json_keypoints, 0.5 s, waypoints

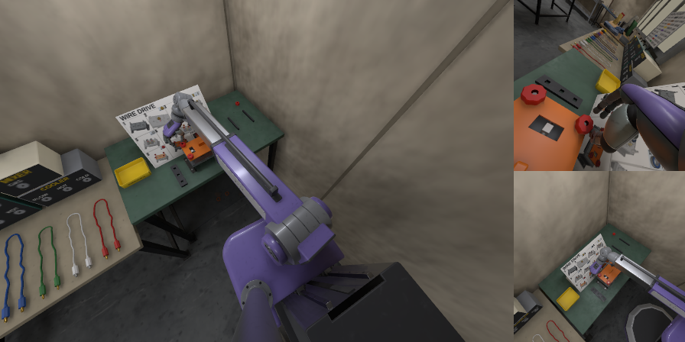R 720 238 124, -1 0 -100, -8 100 0, 27, tips 12 28 121, 24 69 123, 5 69 122, -8 29 70, -17 31 62. Base. Camera 17 141 826, 45 -23 -86, -46 -89 0
{"arm": {"points": [720.4, 238.0, 244.2, 721.5, 214.7, 124.2, 717.8, 261.3, 124.2], "thumb": [12.1, 27.6, 121.3], "index": [23.7, 69.3, 122.6], "middle": [5.3, 69.3, 122.3], "ring": [-8.1, 29.5, 70.3], "little": [-17.3, 31.0, 61.8]}, "base": [0.0, 0.0, 0.000]}

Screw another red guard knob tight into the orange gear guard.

{"arm": {"points": [702.1, 218.4, 244.9, 705.5, 193.9, 124.9, 697.5, 243.3, 125.0], "thumb": [13.7, 25.5, 121.1], "middle": [6.3, 70.2, 122.3], "ring": [-8.1, 30.8, 76.5], "little": [-17.5, 31.8, 66.7]}, "base": [0.1, 0.0, 0.000]}
